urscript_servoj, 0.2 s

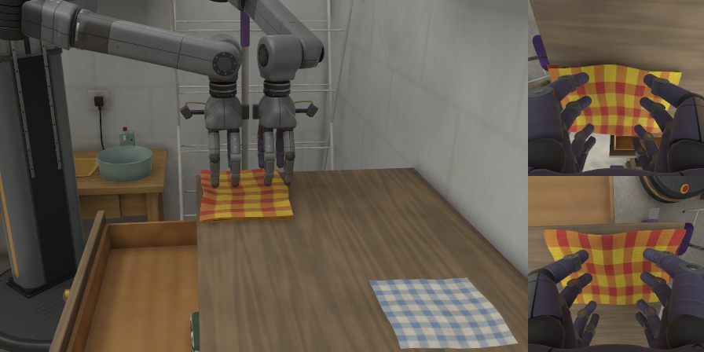R joints 72 15 -90 58 -102 78 89, 669 18 843, -1 0 -100, -70 71 1, 87, tips 22 -53 176, 22 53 176, -22 53 176, -22 -53 176. L joints 80 17 -105 43 -83 70 -20, 753 99 842, 0 -1 -100, 71 -71 0, 87, tips 22 53 176, 22 -53 176, -22 -53 176, -22 54 176. Torso joints 705. Camera 1467 -866 1314, -57 73 -38, 79 62 1
servoj([1.2563, 0.2648, -1.5625, 1.0106, -1.7863, 1.3528, 1.5611]) # right
rq_move(108) # right
set_thumb([0.022, -0.053, 0.176]) # right
set_index([0.022, 0.053, 0.176]) # right
set_middle([-0.022, 0.053, 0.176]) # right
set_ring([-0.022, -0.053, 0.176]) # right
servoj([1.3882, 0.2988, -1.8314, 0.7423, -1.4461, 1.2284, -0.3416]) # left
rq_move(108) # left
set_thumb([0.022, 0.053, 0.176]) # left
set_index([0.022, -0.053, 0.176]) # left
set_middle([-0.022, -0.053, 0.176]) # left
set_ring([-0.022, 0.054, 0.176]) # left
set_torso([0.705])

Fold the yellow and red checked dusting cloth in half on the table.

servoj([1.2391, 0.2806, -1.5681, 1.0145, -1.7918, 1.3324, 1.5475]) # right
rq_move(109) # right
set_ring([-0.022, -0.054, 0.176]) # right
servoj([1.3691, 0.2802, -1.8352, 0.7276, -1.4515, 1.2121, -0.3330]) # left
